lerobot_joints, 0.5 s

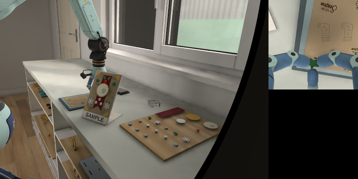R joints -13 37 107 -4 27 -57, 443 110 38, 0 0 -100, 29 96 0, 16, tips 0 -15 133, 14 8 133, -15 8 132. Torso joints 258. Base. Camera 60 -740 373, 55 78 -31, 83 -56 4
{"j1.pos": -13.0, "j2.pos": 36.6, "j3.pos": 107.5, "j4.pos": -4.2, "j5.pos": 27.3, "j6.pos": -56.6, "grip.pos": 11, "thumb_x.pos": 0.0, "thumb_y.pos": -15.1, "thumb_z.pos": 133.0, "index_x.pos": 13.8, "index_y.pos": 7.6, "index_z.pos": 132.8, "middle_x.pos": -15.0, "middle_y.pos": 7.9, "middle_z.pos": 132.5, "t1.pos": 257.9, "forward.pos": 0.0, "left.pos": 0.0, "turn_left.pos": 0.0}

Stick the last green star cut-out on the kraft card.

{"j1.pos": -13.2, "j2.pos": 39.2, "j3.pos": 108.4, "j4.pos": -4.6, "j5.pos": 24.1, "j6.pos": -56.0, "grip.pos": 1, "thumb_x.pos": 0.0, "thumb_y.pos": -13.7, "thumb_z.pos": 131.4, "index_x.pos": 12.1, "index_y.pos": 6.9, "index_z.pos": 131.8, "middle_x.pos": -12.7, "middle_y.pos": 6.3, "middle_z.pos": 130.8, "t1.pos": 257.8, "forward.pos": 0.0, "left.pos": 0.2, "turn_left.pos": 0.0}
